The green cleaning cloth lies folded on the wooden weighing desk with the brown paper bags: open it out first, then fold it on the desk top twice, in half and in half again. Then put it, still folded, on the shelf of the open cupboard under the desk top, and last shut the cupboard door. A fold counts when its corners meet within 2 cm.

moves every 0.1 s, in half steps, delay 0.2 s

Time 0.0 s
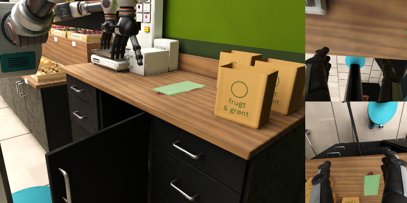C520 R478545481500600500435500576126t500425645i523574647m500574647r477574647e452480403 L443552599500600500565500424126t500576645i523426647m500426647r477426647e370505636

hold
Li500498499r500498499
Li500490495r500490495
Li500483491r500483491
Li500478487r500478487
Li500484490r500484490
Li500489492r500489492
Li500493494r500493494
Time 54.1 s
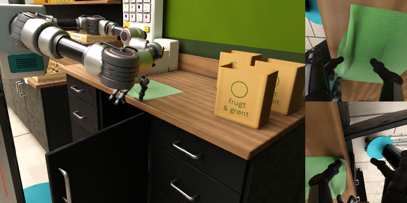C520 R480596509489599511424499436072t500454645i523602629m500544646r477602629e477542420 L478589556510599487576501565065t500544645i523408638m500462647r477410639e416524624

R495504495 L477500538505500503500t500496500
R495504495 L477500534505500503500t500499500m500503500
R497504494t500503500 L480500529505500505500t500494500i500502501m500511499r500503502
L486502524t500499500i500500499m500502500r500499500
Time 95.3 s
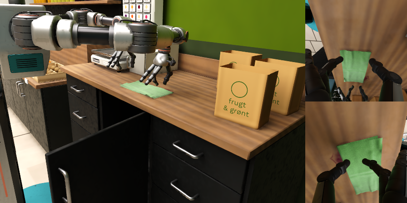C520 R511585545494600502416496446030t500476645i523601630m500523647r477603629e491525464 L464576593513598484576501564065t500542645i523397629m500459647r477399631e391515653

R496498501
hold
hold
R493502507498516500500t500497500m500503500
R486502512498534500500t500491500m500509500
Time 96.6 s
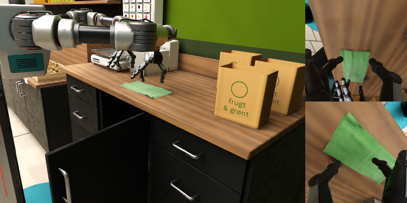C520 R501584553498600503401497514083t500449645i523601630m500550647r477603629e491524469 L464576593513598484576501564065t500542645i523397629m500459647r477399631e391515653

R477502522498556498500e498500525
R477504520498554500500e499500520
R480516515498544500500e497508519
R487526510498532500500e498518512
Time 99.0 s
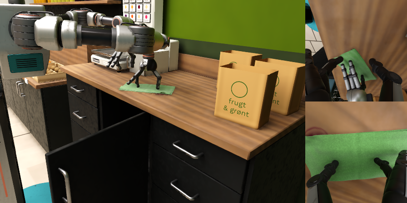C520 R496596563499600500402499520090t500446645i523601630m500554647r477603629e490528481 L464575593513598484576500565065t500542645i523397629m500459647r477399631e391515653

R507506505500452500500m500499500
R507506505500454500500
R507506505500454500500
R505506505500454500500
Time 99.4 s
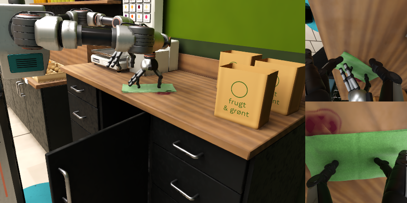C520 R497596564499600500401499485090t500445645i523601630m500553647r477603629e489528482 L464575593513598484576500564065t500542645i523397629m500459647r477399631e391515653

R505506503500454500500
R504506501500456500500
R502506502500462500500
R502506502500470500500
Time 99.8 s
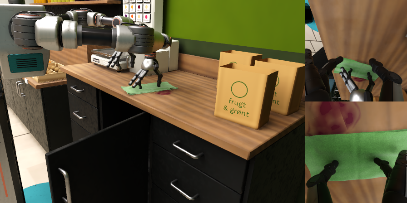C520 R498596565499600500412499453090t500445645i523601630m500553647r477603629e489528484 L464575593513598484576501564065t500542645i523397629m500459647r477399631e391515653

R502506500500478500500
R502506500500488500500
hold
hold
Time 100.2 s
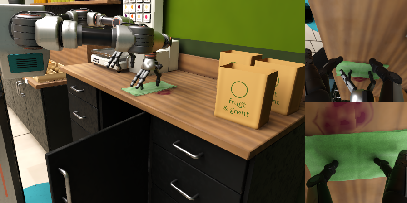C520 R498596566499600500423499436090t500445645i523601630m500553647r477603629e489528484 L464575593513598484576501564065t500542645i523397629m500459647r477399631e391515653

R502492500 L519506489
R504478497 L537510476
R507468493503498504500 L551516466
R512466486507498505500t500503500m500498500 L558518459t500497500m500503500r500498498
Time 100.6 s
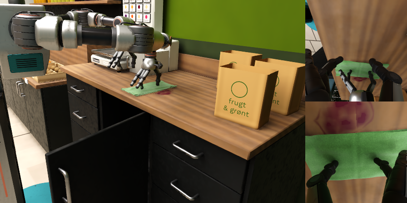C520 R498594566499600500423499436090t500445645i523601630m500553647r477603629e489528484 L467576591513598484576501564065t500542645i523397629m500459647r477399631e392515651

R519472479511500508500t500509500m500492500 L562520456498500498500i500501501m500505499r500499499
R522478472514500512500t500512500m500489500 L562520456t500498500i500500501m500502500r500498498
R522484472514500514500t500511500m500488500 L555518461t500496499m500505499r500498498
R522488474512500512500m500495500 L548516468t500499500m500499500r500497497
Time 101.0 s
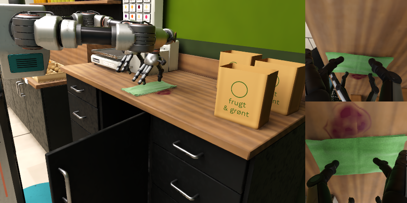C520 R502588562494600506424499435082t500449645i523601630m500549647r477603629e490526479 L480580582513598482577502564060t500541645i523398629m500462647r477400631e403518641

R519488481511500508500t500505500m500495500 L539512476
R514490486509500507500t500505500 L527508480i500499499
R507494491t500497500i500501499m500493499r500499501 L515506490r500496497
R502498498502500502500t500501500m500498500r500499500 L506502497500500498500
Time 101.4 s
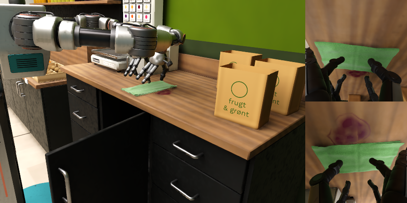C520 R506585557486598515424499435066t500457645i523601630m500540647r477603629e491528469 L490583576513598482577502564059t500539645i523399631m500463646r477400631e412521631

Rt500503500m500496500 L500500500
Rt500509499i500499501m500491499r500496503 Lr500499499
R498504500t500501500i500502498m500501500r500501499 L500502500
R498512498t500501500r500501500 L500512498
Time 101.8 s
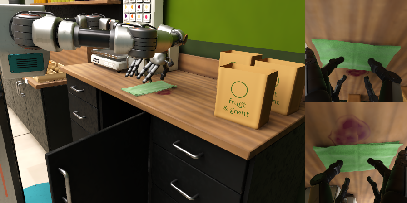C520 R507584557485597517424499435060t500459645i523601631m500536647r477601630e491528467 L491584575514597482577501564060t500540645i523399630m500462646r477397629e413521629

R495522497500502500500t500498500 L500522498500502500500
R495528495500504500500i500503497r500501499 L500528498
R495530495 L499530496500502498500
R495528497500502498500m500501500 L497528496
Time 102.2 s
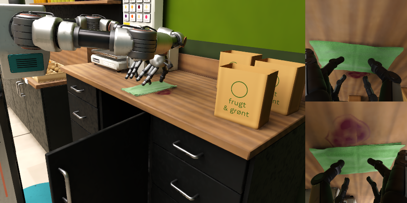C520 R506587556485597517423499436058t500461645i523600631m500537646r477603629e491530467 L491587574513597482577501564060t500540645i523399630m500462646r477397629e413523628

R497526496 L498526498500502500500
R498522498 L500522500
R500518500 L500518500
R500514500 L500514500
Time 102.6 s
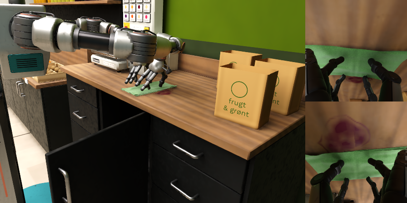C520 R505594555486598517422500437060t500460645i523601631m500538646r477602629e491533466 L491593574514597482578501563060t500540645i523399630m500462646r477397629e413526628

R500510500 L500512500
R500508500
hold
Rm500501501
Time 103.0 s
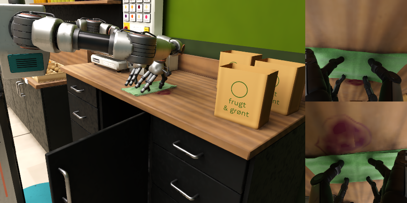C520 R505596555486598517422500437060t500460645i523601631m500538646r477602629e490534466 L491596574514597482578500563060t500540645i523399630m500462646r477397629e413528628

Rt500505500i500502498m500495501 Lt500495500m500505500
hold
hold
Rt500505500m500495500 Lt500495500m500505500
Rt500505500m500495500 Lt500495500m500505500
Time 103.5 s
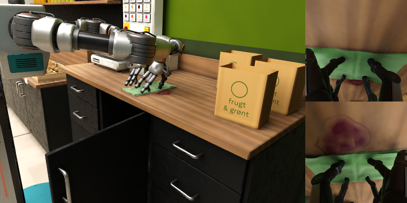C520 R505596555486598517422499437056t500462645i523600632m500536646r477602629e490534466 L490596574514597482578500563055t500538645i523399630m500465646r477397629e413528628

Lt500495500
Rt500505500m500495500 Lt500495500m500505500
Rt500505500 Lt500495500
Rt500505500m500496500 Lt500495500m500504501
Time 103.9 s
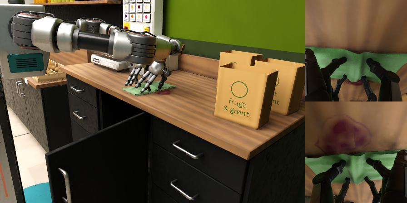C520 R505596555486598517422500437050t500465645i523600632m500533646r477602629e490534466 L491595574514597482578500563048t500535645i523399630m500469646r477397629e413528628

Rt500505500m500496500 Lt500494499m500504500
Rt500505500m500496501 Lt500494500m500505500
Rt500505500m500496501 Lt500494500m500505500
Rt500505500m500496501 Lt500495500m500505500
